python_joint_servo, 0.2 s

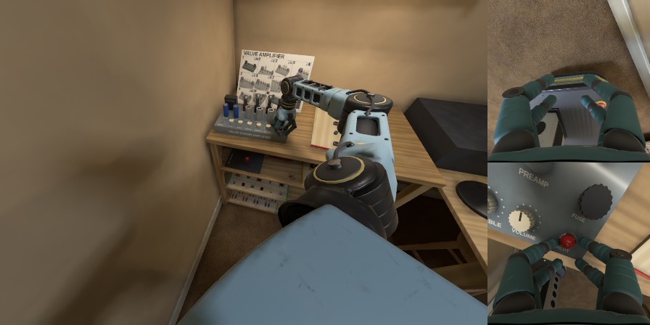R joints 50 83 -60 63 90 -80 105, 391 -642 889, -1 -1 -100, -58 -81 1, 29, tips 18 -23 131, 19 22 130, -19 17 129, -19 -17 129. L joints -1 30 -87 41 -151 13 50, 51 316 418, -10 0 -99, 98 -17 -10, 40, tips 19 28 131, 19 -28 131, -19 -28 131, -19 27 131. Torso joints 703. Base. Head -47 50. Camera 104 -58 1399, 44 -47 -77, -73 -68 0
right.servo_j([0.870, 1.451, -1.041, 1.104, 1.567, -1.388, 1.827])
right.gripper.move(0.029)
right.move_thumb(0.018, -0.023, 0.131)
right.move_index(0.019, 0.022, 0.130)
right.move_middle(-0.019, 0.017, 0.129)
right.move_ring(-0.019, -0.017, 0.129)
left.servo_j([-0.014, 0.523, -1.523, 0.723, -2.643, 0.232, 0.868])
left.gripper.move(0.040)
left.move_thumb(0.019, 0.028, 0.131)
left.move_index(0.019, -0.028, 0.131)
left.move_middle(-0.019, -0.028, 0.131)
left.move_ring(-0.019, 0.027, 0.131)
torso.move(0.703)
base.move(0.000, 0.000, 0.000)
head.move(-0.822, 0.874)

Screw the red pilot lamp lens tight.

right.servo_j([0.857, 1.450, -1.026, 1.069, 1.571, -1.384, 1.243])
right.gripper.move(0.030)
right.move_thumb(0.018, -0.022, 0.131)
right.move_index(0.019, 0.023, 0.131)
right.move_middle(-0.019, 0.023, 0.131)
right.move_ring(-0.019, -0.023, 0.131)
left.move_index(0.019, -0.028, 0.132)
left.move_middle(-0.019, -0.028, 0.132)
left.move_ring(-0.019, 0.028, 0.132)
